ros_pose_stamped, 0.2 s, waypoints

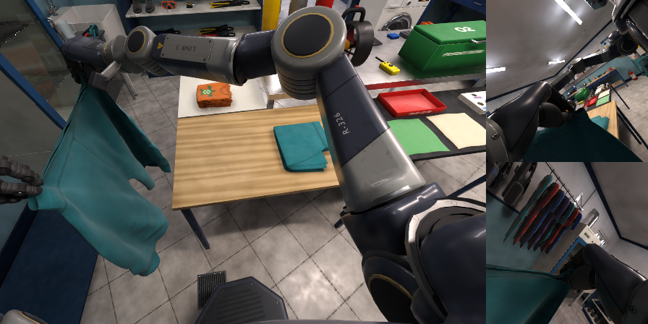R 624 260 1329, 32 56 -76, 38 66 65, 0, tips 14 41 125, 22 52 126, 4 52 126, -12 47 122, -27 49 109. L 308 265 1327, 20 -72 -66, -17 64 -75, 0, tips 14 -40 125, 22 -52 126, 3 -50 126, -12 -46 122, -28 -49 109. Base. Camera 90 -28 1596, 59 -12 -80, -22 -98 -1
right_pose: {position: {x: 0.6237, y: 0.2603, z: 1.3285}, orientation: {x: 0.243, y: 0.907, z: 0.332, w: 0.090}}
right_gripper: {position: 0.0000}
right_thumb: {thumb_x: 0.0144, thumb_y: 0.0410, thumb_z: 0.1250}
right_index: {index_x: 0.0216, index_y: 0.0517, index_z: 0.1261}
right_middle: {middle_x: 0.0036, middle_y: 0.0516, middle_z: 0.1262}
right_ring: {ring_x: -0.0125, ring_y: 0.0472, ring_z: 0.1220}
right_little: {little_x: -0.0271, little_y: 0.0490, little_z: 0.1094}
left_pose: {position: {x: 0.3083, y: 0.2646, z: 1.3270}, orientation: {x: -0.121, y: 0.903, z: -0.409, w: 0.057}}
left_gripper: {position: 0.0000}
left_thumb: {thumb_x: 0.0140, thumb_y: -0.0405, thumb_z: 0.1253}
left_index: {index_x: 0.0216, index_y: -0.0522, index_z: 0.1262}
left_middle: {middle_x: 0.0029, middle_y: -0.0502, middle_z: 0.1259}
left_ring: {ring_x: -0.0122, ring_y: -0.0464, ring_z: 0.1216}
left_little: {little_x: -0.0276, little_y: -0.0487, little_z: 0.1094}
base: {forward: 0.0000, left: 0.0000, turn_left: 0.000}

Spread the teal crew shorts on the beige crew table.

right_pose: {position: {x: 0.6245, y: 0.2601, z: 1.3074}, orientation: {x: 0.243, y: 0.907, z: 0.332, w: 0.090}}
right_thumb: {thumb_x: 0.0193, thumb_y: 0.0746, thumb_z: 0.1081}
right_index: {index_x: 0.0189, index_y: 0.0303, index_z: 0.1160}
right_middle: {middle_x: 0.0048, middle_y: 0.0408, middle_z: 0.1206}
right_little: {little_x: -0.0275, little_y: 0.0493, little_z: 0.1094}
left_pose: {position: {x: 0.3090, y: 0.2642, z: 1.3070}, orientation: {x: -0.121, y: 0.902, z: -0.410, w: 0.057}}
left_thumb: {thumb_x: 0.0189, thumb_y: -0.0753, thumb_z: 0.1082}
left_index: {index_x: 0.0190, index_y: -0.0317, index_z: 0.1166}
left_middle: {middle_x: 0.0047, middle_y: -0.0412, middle_z: 0.1213}
left_ring: {ring_x: -0.0122, ring_y: -0.0472, ring_z: 0.1217}
left_little: {little_x: -0.0271, little_y: -0.0494, little_z: 0.1093}
base: {forward: 0.0001, left: 0.0002, turn_left: 0.000}
